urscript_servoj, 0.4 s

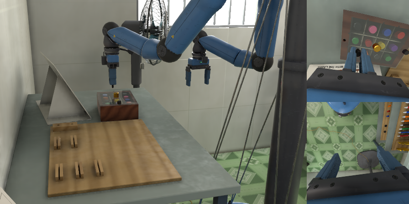R joints 0 -6 117 0 -111 33, 391 -216 80, 0 0 -100, 54 84 0, 94. L joints -5 32 73 0 -106 53, 617 165 127, -1 0 -100, -74 68 1, 14. Torso joints 725. Base. Camera -396 1317 496, 54 -79 -29, -82 -57 1
servoj([0.0007, -0.1017, 2.0389, -0.0002, -1.9349, 0.5706]) # right
rq_move(0) # right
servoj([-0.0947, 0.5613, 1.2792, -0.0021, -1.8458, 0.9218]) # left
rq_move(217) # left
set_torso([0.725])
set_base([0.000, 0.000, 0.0000])

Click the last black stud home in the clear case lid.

servoj([0.0000, -0.1023, 2.0402, 0.0001, -1.9353, 0.5714]) # right
servoj([-0.1504, 0.6560, 1.0552, 0.0020, -1.7100, 0.9774]) # left
rq_move(255) # left
